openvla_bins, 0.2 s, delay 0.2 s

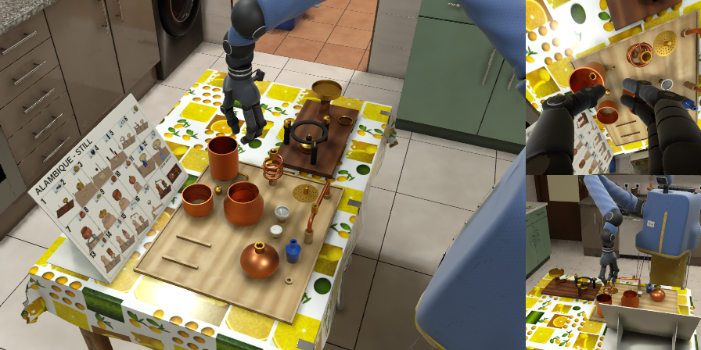R -57 -119 1395, 0 74 67, 71 47 -53, 26, tips 0 -25 177, 15 24 178, -15 24 178. Base. Camera 1046, 0 -74 -67

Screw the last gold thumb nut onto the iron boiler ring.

113 135 121 128 106 110 44 128 128 128 128 128 128 128 128 128 128 128 128
